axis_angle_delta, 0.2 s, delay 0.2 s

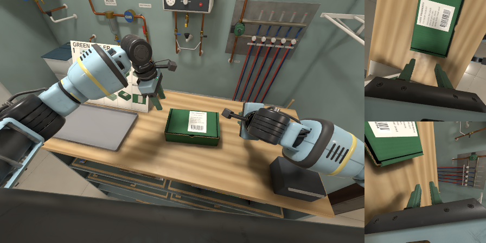R 525 -177 1001, 74 -2 -67, 67 -1 74, 22. L 557 136 1028, 8 -21 -97, -100 2 -8, 50. Base. Head 6 49. Camera 123 8 1415, 66 7 -75, 10 -100 0

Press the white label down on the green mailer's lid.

done
